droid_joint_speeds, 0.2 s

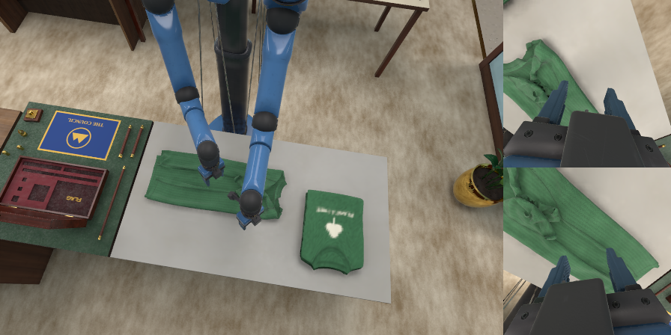R joints -31 26 85 0 -107 -20, 527 48 238, 7 3 -100, 77 -64 3, 60. L joints 0 40 61 -2 -97 49, 677 228 237, 7 3 -100, 76 -65 3, 60. Torso joints 786. Base. Camera 933 232 1396, -38 -3 -92, -18 98 4

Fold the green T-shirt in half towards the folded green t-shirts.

[0.00, 0.00, 0.00, 0.00, 0.00, 0.00, 0.36, 0.00, 0.01, -0.01, 0.00, 0.00, 0.00, 0.36, 0.000, -0.015, 0.020, -0.23]
